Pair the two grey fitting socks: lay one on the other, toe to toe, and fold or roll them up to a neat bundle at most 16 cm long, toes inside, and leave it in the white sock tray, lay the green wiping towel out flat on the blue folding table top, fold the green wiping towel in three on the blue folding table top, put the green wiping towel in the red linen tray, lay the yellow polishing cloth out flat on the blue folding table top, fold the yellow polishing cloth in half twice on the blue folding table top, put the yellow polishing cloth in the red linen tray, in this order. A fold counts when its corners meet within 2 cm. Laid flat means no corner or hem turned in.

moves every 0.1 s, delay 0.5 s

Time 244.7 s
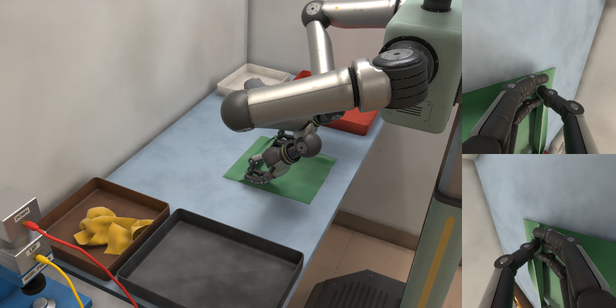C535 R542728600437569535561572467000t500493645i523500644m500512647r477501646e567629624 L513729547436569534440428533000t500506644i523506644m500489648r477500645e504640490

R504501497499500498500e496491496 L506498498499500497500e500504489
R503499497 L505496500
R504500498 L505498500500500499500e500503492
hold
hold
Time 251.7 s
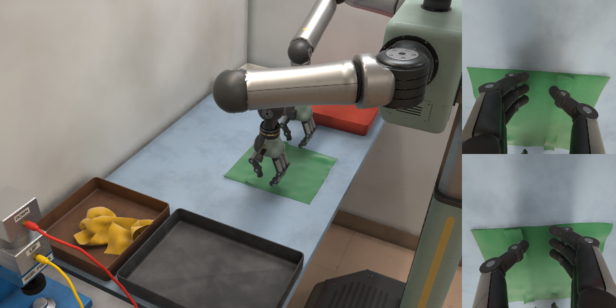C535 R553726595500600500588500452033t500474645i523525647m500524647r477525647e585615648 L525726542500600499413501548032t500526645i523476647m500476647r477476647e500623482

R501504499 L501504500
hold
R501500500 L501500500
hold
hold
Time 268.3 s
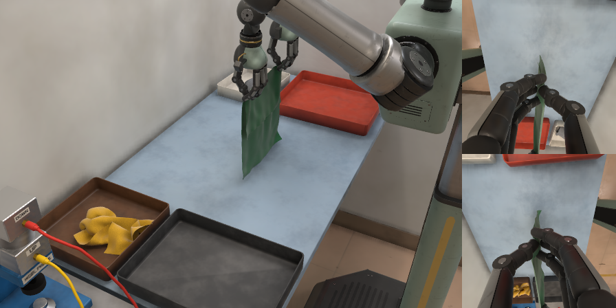C535 R537661603499600501588501452001t500491645i523496644m500509648r477500646e597568641 L509661550499600499412500548000t500508645i523503645m500490647r477499646e513568480

R494507504 L493508503
R494507504 L493508504
R494507504 L493507503
R494507504 L494507503e499503507
R494508504 L494507503
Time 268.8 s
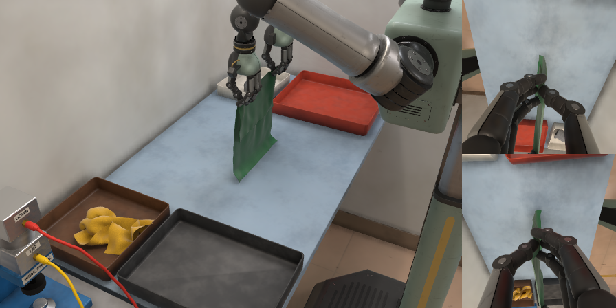C535 R533666605500600501588501452001t500491645i523496644m500509648r477500646e594571641 L505666552499600499412500548000t500508645i523503645m500490647r477499646e511571483

R494508504 L494507503
R494508504 L494508503
R493508504 L494508503
R493508503 L494508503
R493507503 L494508503
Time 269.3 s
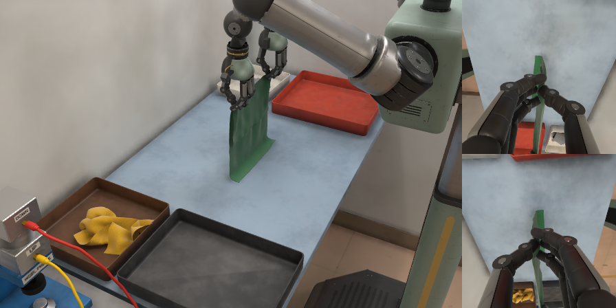C535 R529671608500600501588501452001t500491645i523496644m500509648r477500646e591573640 L501671554499600499412500548000t500508645i523503645m500490647r477499646e511573486

R494507504 L493508504
R494507504 L493508504
R494508504 L493508504
R494508504 L494507503
R494508503 L494507503
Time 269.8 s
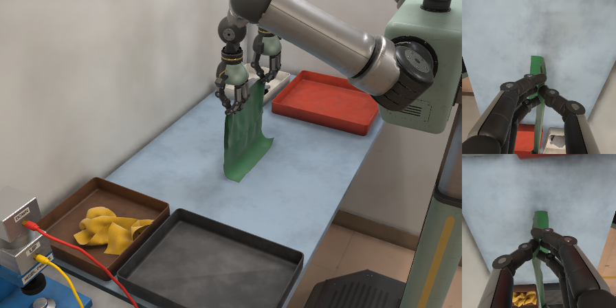C535 R525676610500600501588501452001t500491645i523496644m500509648r477500646e588577639 L497675557499600499412500548000t500508645i523503645m500490647r477499646e509576490

R493508503 L494508503
R493508504 L493508504
R493508504 L493509504
R494508503 L494508503
R495508503 L494507503
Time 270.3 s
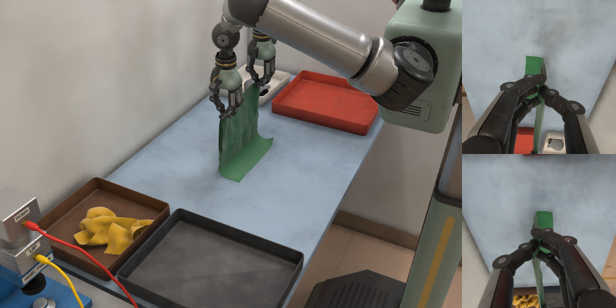C535 R521680612500600501588501452001t500491645i523496644m500509648r477500646e585580638 L492680559499600499412500548000t500508645i523503645m500490647r477499646e508579493

R495507504 L494507503
R494507504 L495508503
R493507504 L494508503
R493508503 L493507503
R494508503 L493507504
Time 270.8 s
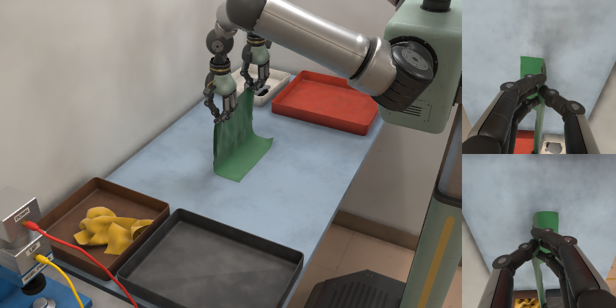C535 R516685615500600501588501452001t500491645i523496644m500509648r477500646e582583637 L488685561499600499412500548000t500508645i523503645m500490647r477499646e507583497

R494508503e492506494 L493507504
R494508504 L494507504
R494508504 L494508503
R494508504 L493509503e498514507
R493507504 L493508503
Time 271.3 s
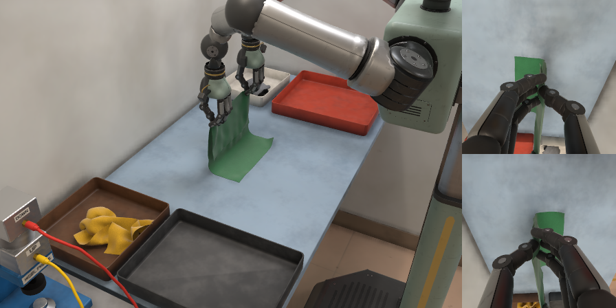C535 R512690617500600501588501452001t500491645i523496644m500509648r477500646e579587635 L484690563499600499412500548000t500508645i523503645m500490647r477499646e507586500

R494508503 L494508502
R495508503 L494507503
R496506502e494513498 L495505503
R497504502 L497504502
hold
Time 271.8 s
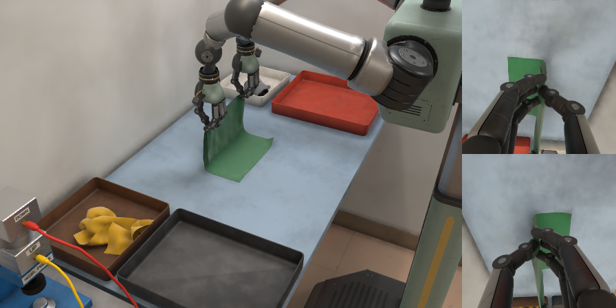C535 R508695619500600501588501452001t500491645i523496644m500509648r477500646e575590633 L480694566499600499412500548000t500508645i523503645m500490647r477499646e506591504

hold
hold
hold
hold
hold
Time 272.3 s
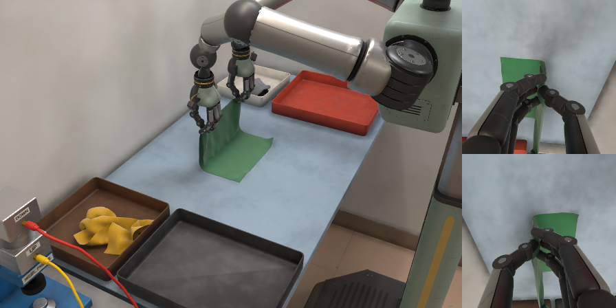C535 R505698621500600501588501452001t500491645i523496644m500509648r477500646e573594632 L477698567499600499412500548000t500508645i523503645m500490647r477499646e506594507

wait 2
R500500500 L500499500
R499500501 L498500500
R498501502 L497501501
R497501502 L496501501
R496501502 L496502501
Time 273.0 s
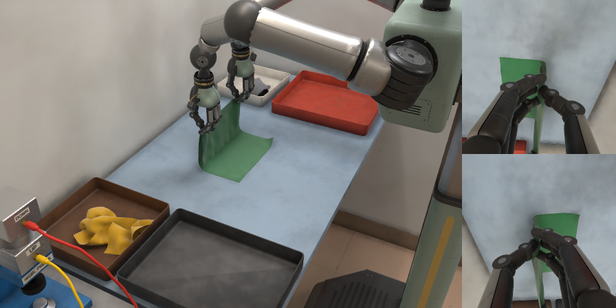C535 R505698621499600501588501452001t500491645i523496644m500509648r477500646e573594632 L477698567499600499412500548000t500508645i523503645m500490647r477499646e506594506

R496501502500501500500 L496501501501501500500
R497500502 L497500501e499510504
R499499501 L498500500
R500499501 L499500499
hold
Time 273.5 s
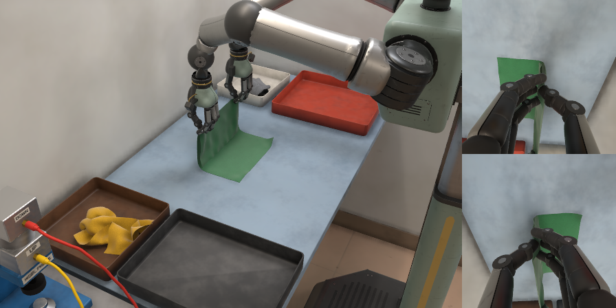C535 R503699622499600501588501452001t500491645i523496644m500509648r477500646e572595631 L474699568499600499412500548000t500508645i523503645m500490647r477498646e507595508

hold
hold
hold
hold
R503501498500500501500 L503500498
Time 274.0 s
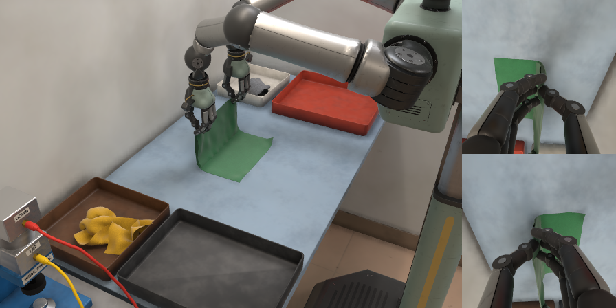C535 R502700623500600501587501451001t500491645i523496644m500509648r477500646e571596630 L473699569499600500413500549000t500508645i523503645m500490647r477498646e506597508

R506502497500500502500 L506501497501499501500
R509503496501500503500 L509502496501499502500
R510504495502499503500 L510503495501500503500
R511505494502500503500 L510504495502500503500
R511505494502500504500 L510504495502500503500
R511505495502500504500 L510505494502500504500
R511504495502500504500 L511505494502500504500
